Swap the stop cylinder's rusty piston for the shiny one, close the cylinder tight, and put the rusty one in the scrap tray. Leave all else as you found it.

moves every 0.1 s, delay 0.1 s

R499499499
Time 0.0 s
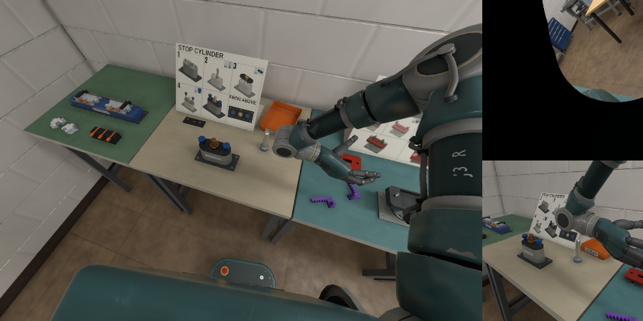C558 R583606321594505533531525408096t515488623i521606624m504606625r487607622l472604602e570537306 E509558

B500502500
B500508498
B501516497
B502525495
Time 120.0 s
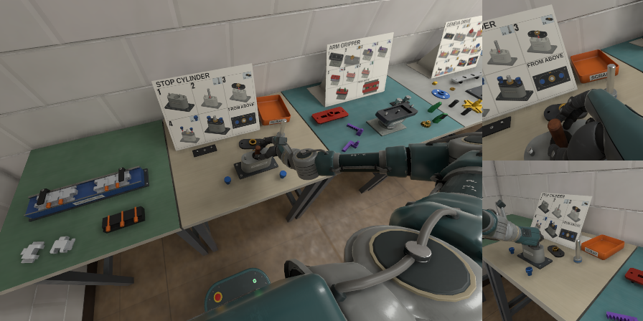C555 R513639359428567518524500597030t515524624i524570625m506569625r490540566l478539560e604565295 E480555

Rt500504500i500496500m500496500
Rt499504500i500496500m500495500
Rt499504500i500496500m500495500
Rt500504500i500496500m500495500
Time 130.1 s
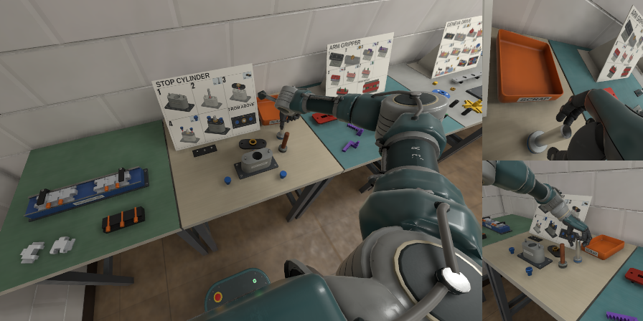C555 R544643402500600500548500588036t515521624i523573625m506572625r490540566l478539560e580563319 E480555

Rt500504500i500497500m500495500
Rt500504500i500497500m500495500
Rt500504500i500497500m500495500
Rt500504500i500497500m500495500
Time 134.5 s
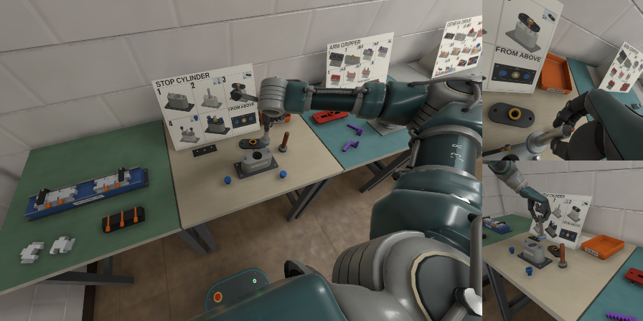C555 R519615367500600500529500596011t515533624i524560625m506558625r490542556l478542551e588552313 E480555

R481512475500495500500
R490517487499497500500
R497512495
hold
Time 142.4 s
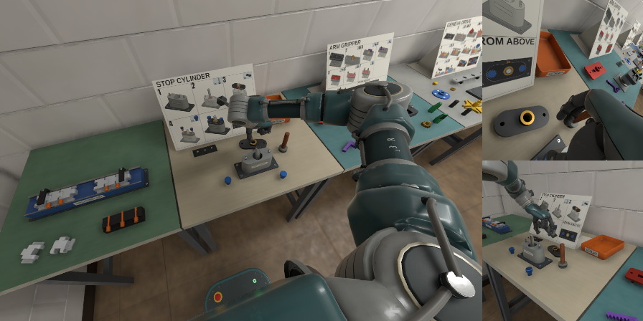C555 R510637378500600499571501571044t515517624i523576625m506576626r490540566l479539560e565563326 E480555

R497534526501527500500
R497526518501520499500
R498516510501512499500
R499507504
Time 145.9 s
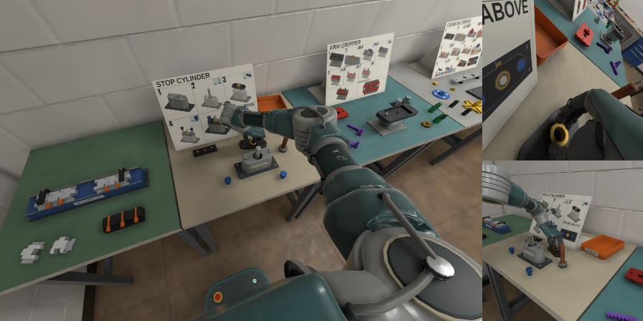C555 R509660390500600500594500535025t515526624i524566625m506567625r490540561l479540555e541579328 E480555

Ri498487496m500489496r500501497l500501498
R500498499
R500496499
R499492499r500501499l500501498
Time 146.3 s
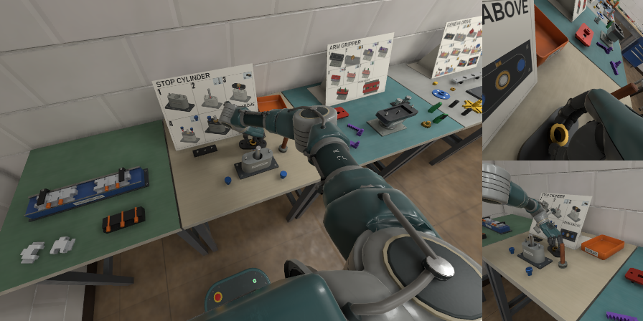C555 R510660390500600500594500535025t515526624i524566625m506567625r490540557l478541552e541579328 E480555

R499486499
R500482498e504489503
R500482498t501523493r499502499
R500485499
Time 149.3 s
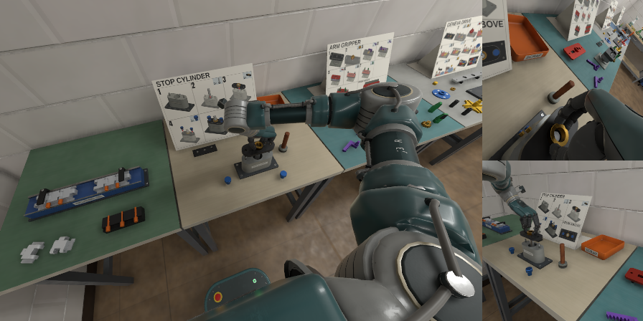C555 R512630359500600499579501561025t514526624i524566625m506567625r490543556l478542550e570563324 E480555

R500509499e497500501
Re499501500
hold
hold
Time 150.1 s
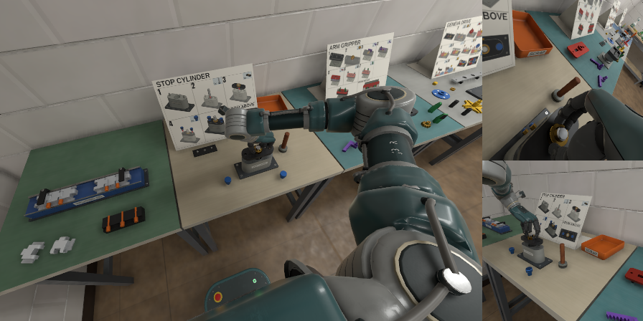C555 R512635360500600500578500562025t515526624i524566625m506566625r490543556l478542550e569564324 E480555

R500507499
R499507499
R499508499
R499509498
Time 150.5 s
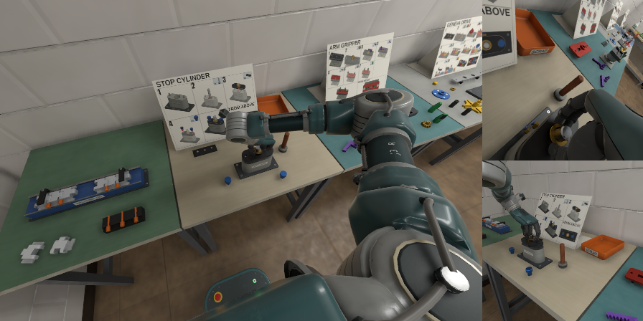C555 R513638359500600500578500563025t515526624i524566625m506566625r490543556l478542550e569566324 E480555

hold
R499501499
Rt501523493m500489496
hold
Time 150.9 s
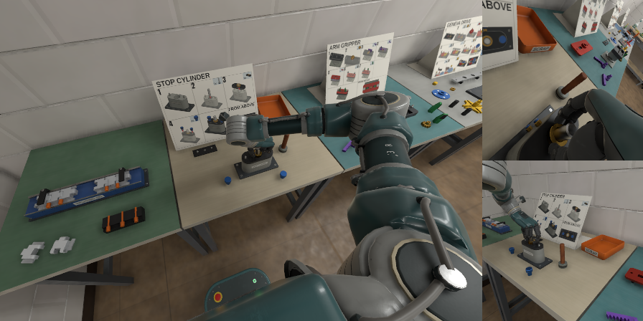C555 R512641359500600500578500563025t516526624i524566625m506566625r490543556l478542550e569567324 E480555

hold
R500500498t501512497i499493498m500494498
Rt501500500i500501500m500499500
R499499498t501499500m500501500
R499499499t500499500i500502500m500502500
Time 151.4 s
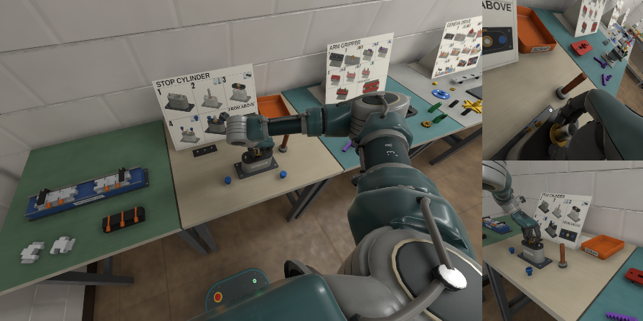C555 R512641360500600500578500563026t515525624i524566625m506566625r490543556l478542550e569567324 E480555

Rt500499500i500502500m500502500
Rt500498500i500503500m500503500
Rt500493500i500508500m500508500r500499504l500499503
Rm500507500
Rt500496500r500498507l501498506
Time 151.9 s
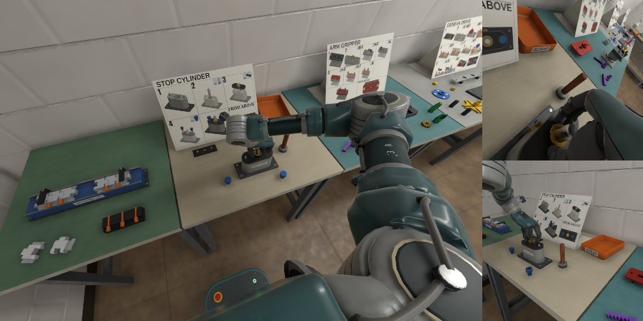C555 R512641360500600500578500563035t515521624i524571625m506571625r490543556l478542551e569567324 E480555

Rl500499503
R500495498r500501503
R500486498r500500502l500500502
R499477499r500500502
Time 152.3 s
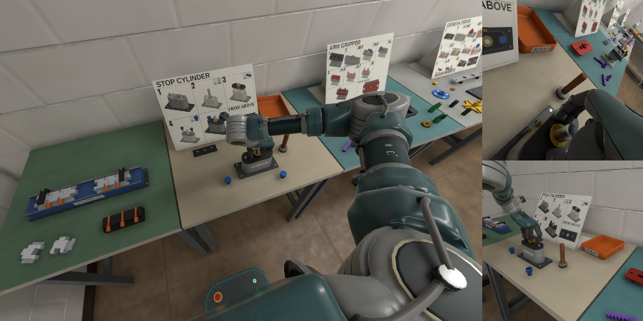C555 R512641360500600500578500563044t515517624i524576625m506576625r490541563l478540556e569567324 E480555

R499472499e503485501
R498471498500494500500r500500501l501500502
R496471496500482500500r500499501
R488480491500468500500
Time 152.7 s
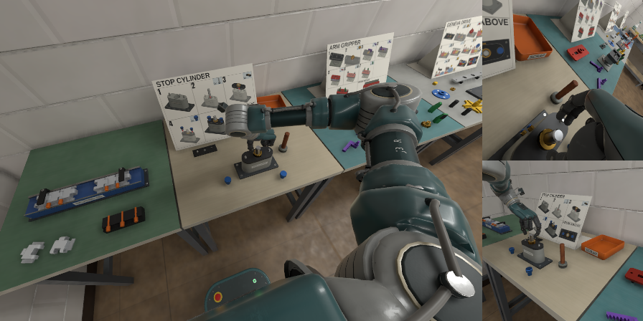C555 R512630359500600500576500565044t515517624i524576625m506576625r490541565l478540558e571561324 E480555

R478493484500456500500
R471507479500449500500e515497491
R470516478500446500500l500499500e516498490
R471522479500446500500
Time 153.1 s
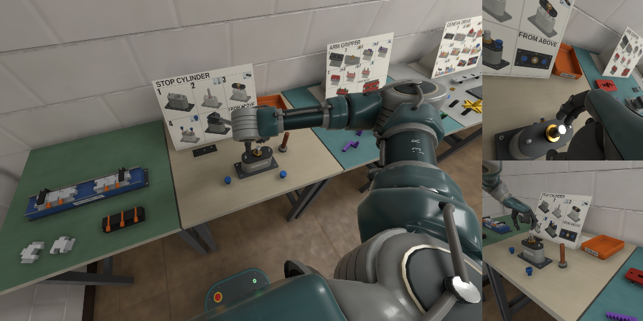C555 R505627354500600500530500595044t515517624i524576625m506576625r490540566l479540559e577558321 E480555

R473525479500446501500
R474527480500446501500e511503492
R475527481500445501500e504498497
R475528481500445501500e494494504
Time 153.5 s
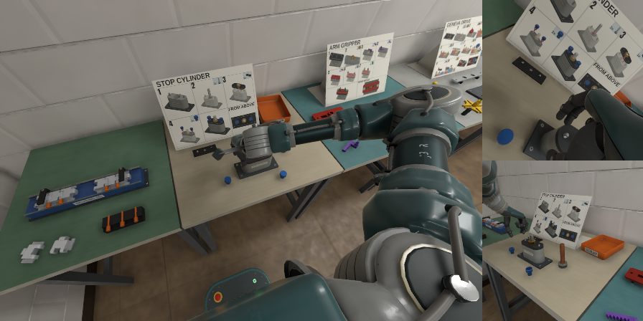C555 R495635347501600500465500594044t515517624i524576625m506576625r490540566l478539559e583559318 E480555

R475530481499446501500
R479527485499453501500
R485521490499464501500e470483518
R492513496500478501500e479488512
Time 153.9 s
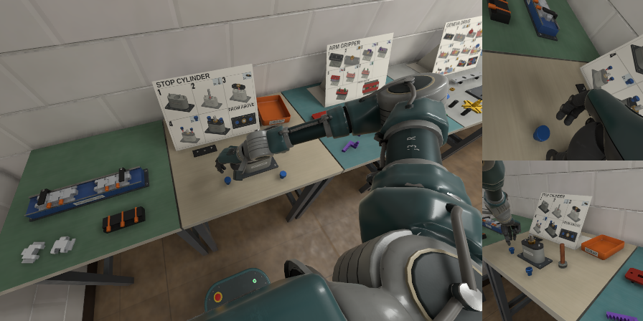C555 R485648339501600500407501538044t515517624i524576625m506576625r490540566l478539559e575555322 E480555

Re490495505
hold
R500500497500500500500
hold
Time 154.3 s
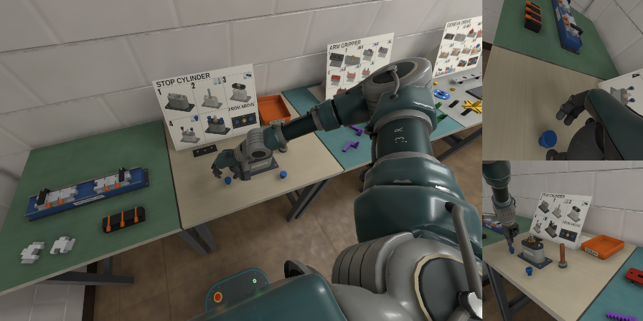C555 R483651338500600500402500519044t515517624i524576625m506576625r490540566l478539559e570552325 E480555

R499502498
R499509499
R500517498e500520499
R500520498
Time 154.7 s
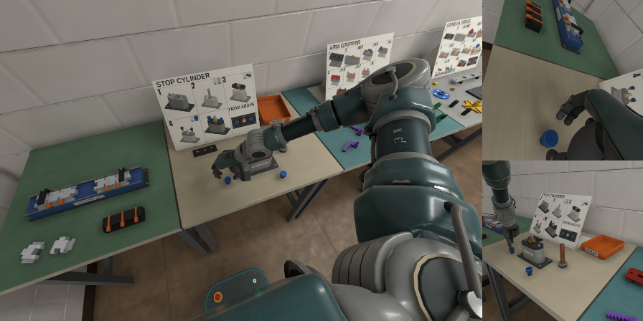C555 R483651338500600500402500519044t515517624i524576625m506576625r490540566l478539559e570553325 E480555

R501518498
R499510499
hold
hold
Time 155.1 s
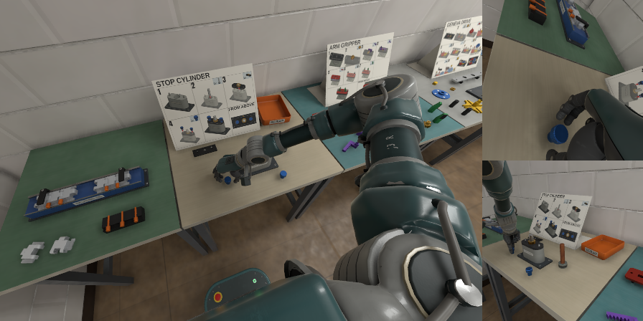C555 R483659338500600500402500519044t515517624i524576625m506576625r490540566l478539559e570560325 E480555

R500499498
hold
Rt500505500i499495500m500495500
hold
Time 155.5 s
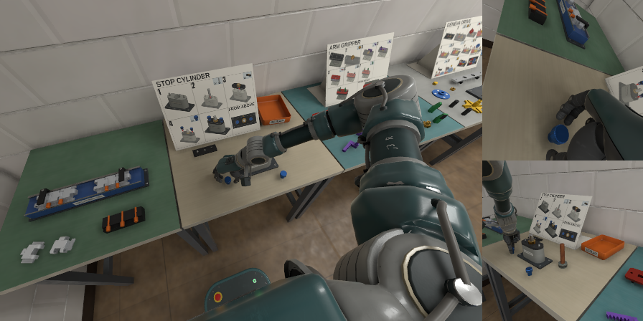C555 R483659338500600500402500519044t515517624i524576625m506576625r490540566l478539559e570560325 E480555

Ri500495500m500495500
Rt500504500i500495500m500495500
Ri500495500m500495500
Rt500504500i500495500m500495500
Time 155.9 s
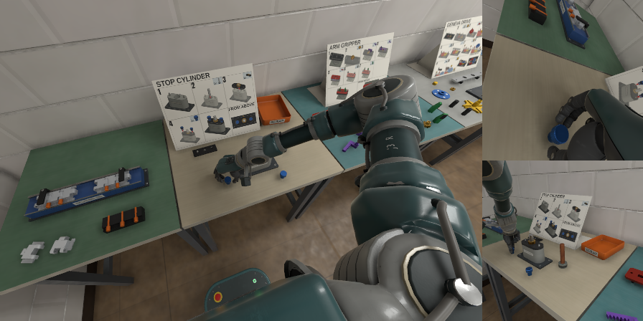C555 R483659338500600500402500519033t515522624i524570625m506570625r490540566l478539559e570560325 E480555

Rt500504500i500495500m500495500
Rt500504500i500495500m500495500
Rt499504500i500495500m500495500
Rt499500500i500495500m500499500
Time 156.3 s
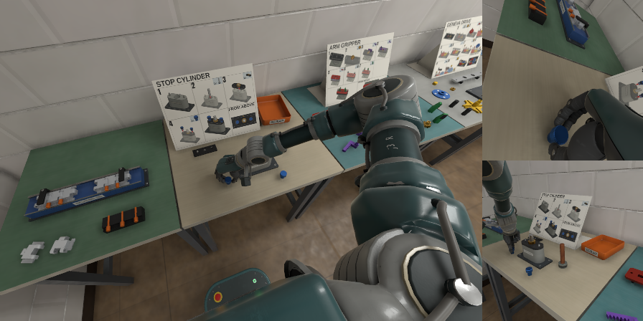C555 R483659338500600500402500519023t516526624i524564625m506564625r490540566l478539559e570560325 E480555

Rt500504499i500498499m500498499
Rt501511497i499496498m500496498r500501498l501501499
Rt502517496i499495498m500493497r500500497l501500497
Rt501513497i499495499m500495498
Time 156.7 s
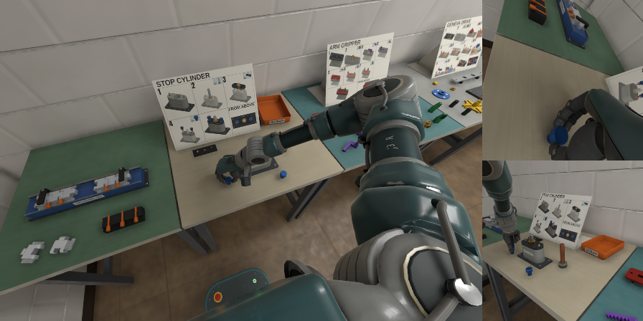C555 R483659338500600500402500519021t515527624i524562625m506563625r490540565l479539559e570560325 E480555

Ri499494498m500494497r500500497l501500497
Rt501511497m500494498r500500497
Rl501501498
R499499498r500500497l500500498
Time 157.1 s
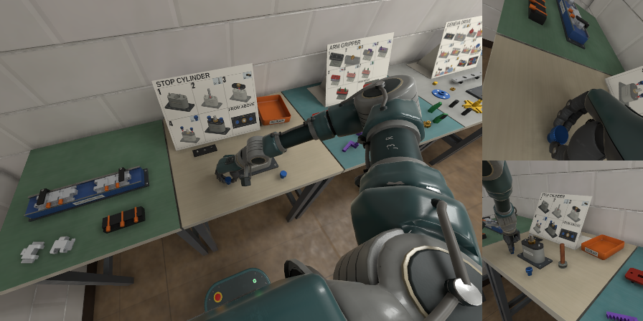C555 R483659338500600500402500519019t515528624i524562625m506563625r490540562l479539556e570560325 E480555

R499496498
R499493499r500501497l500500498e504500498
R499488499e506499497
R500485498
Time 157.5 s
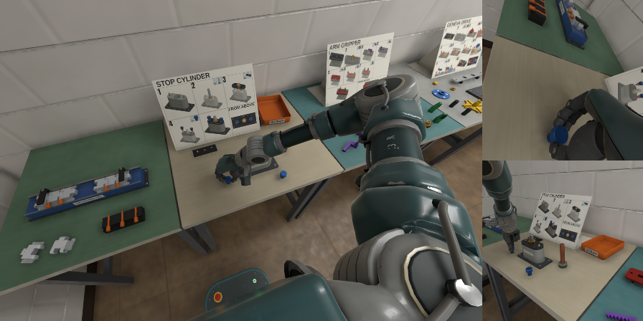C555 R483658338500600500402500519019t515528624i524562625m507563625r490540559l479539553e571560324 E480555

R499484498t502512497r500501498l500501499
R499487498
R499492498
Rr499502499l500501499
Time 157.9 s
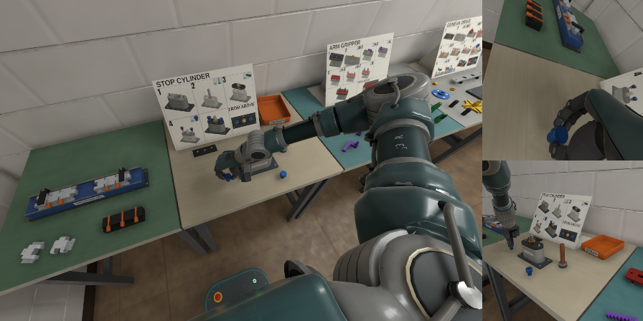C555 R483652338500600500402500519019t516528624i524562625m507563625r490541557l479540552e573557323 E480555

hold
R499500498
hold
R499498498500496500500e499496501
R500494499500488500500e497492502
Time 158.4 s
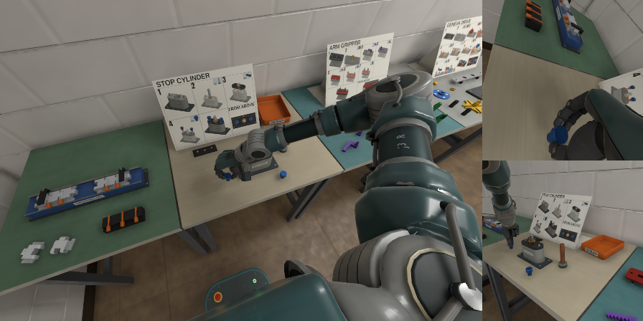C555 R483652338500600500402500519019t516528624i524562625m507563625r490543556l478541551e573557323 E480555

R500490500500482500500e500498500
R501487501500477500500e507508496
R504486501500474500500
R504484502500471501500t501513497m499493498
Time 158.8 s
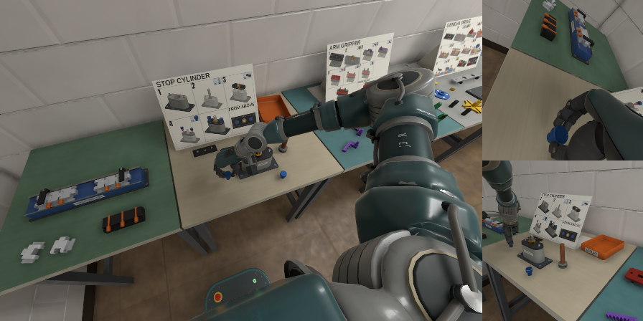C555 R484649339500600500400500502019t516528624i524562625m507563625r490543556l478541551e574556323 E480555

R505484503500468501500t501515496i499493498m499492497
R508482507500459500500t501517495i499492498e485507507
R511479511500451500500m500492496e475502512
R513478514499446500500e468499514
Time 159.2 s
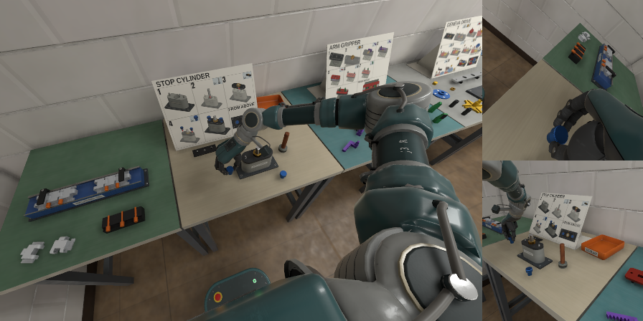C555 R486642341500600500412500453019t516528624i524562625m506562625r490543556l478541551e573561323 E480555

R515481514499445500500e464498514
R517483515500445500500e461496514
R519486516501446499500e462493512
R520489518501446499500e462493511
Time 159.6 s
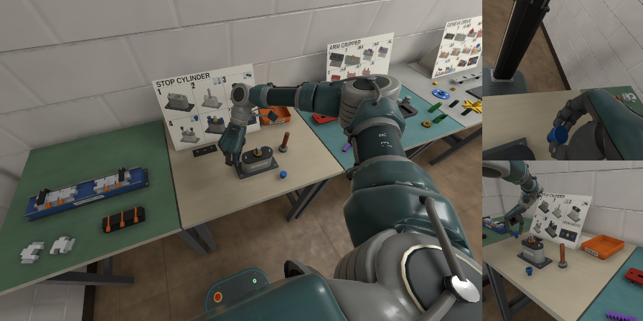C555 R492635346499600499459499409019t516528624i524562625m506562625r490543556l478541551e560560328 E480555

R518494517501450498500e467495508
R513501512501460498500e477498504
R507506506501473498500e483502503
R503506502501486499500t501516496e491501501
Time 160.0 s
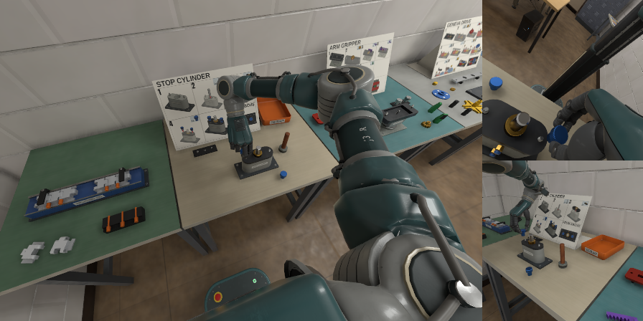C555 R500632354499600499533500406019t516528624i524562625m506562625r490543556l478541551e549558331 E480555

Rt501511497i499495498m500494498
hold
R500500498
R500500499500500499500
